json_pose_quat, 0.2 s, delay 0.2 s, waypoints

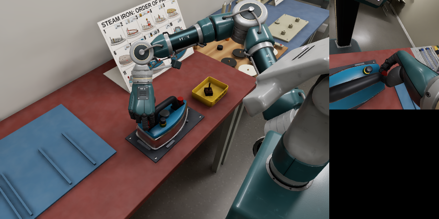R 438 -89 103, 0 0 -100, -58 82 0, 5, tips 15 32 124, 23 48 124, 6 56 126, -10 43 56, -22 42 51. Base. Camera 113 308 707, 38 -57 -72, -83 -56 0
{"arm": {"position": [0.438, -0.089, 0.103], "rotation": [0.002, -0.303, 0.953, 0.001], "gripper": 0.005, "thumb": [0.015, 0.032, 0.124], "index": [0.023, 0.048, 0.124], "middle": [0.006, 0.056, 0.126], "ring": [-0.010, 0.043, 0.056], "little": [-0.022, 0.042, 0.051]}, "base": [0.000, 0.000, 0.000]}

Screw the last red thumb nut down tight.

{"arm": {"position": [0.439, -0.089, 0.104], "rotation": [0.004, -0.302, 0.953, 0.002], "gripper": 0.000, "thumb": [0.016, 0.042, 0.121], "index": [0.022, 0.048, 0.123], "middle": [0.006, 0.049, 0.123], "little": [-0.021, 0.041, 0.052]}}
